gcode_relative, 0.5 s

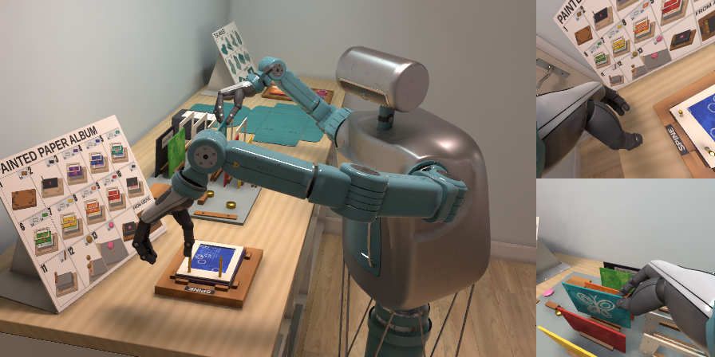R 405 -457 163, 30 57 -77, 88 -47 0, 0, tips 14 41 124, 21 52 125, 1 52 124. L 703 260 121, -19 6 -98, -93 30 20, 50, tips 15 -14 124, 21 -79 125, 4 -79 125. Base. Camera 933 1384 717, -32 -88 -35, -95 31 9

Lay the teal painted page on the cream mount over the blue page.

T1 G91 G1 X29.8 Y69.4 Z54.7 A1.5 B3.2 C-0.1 S0.0
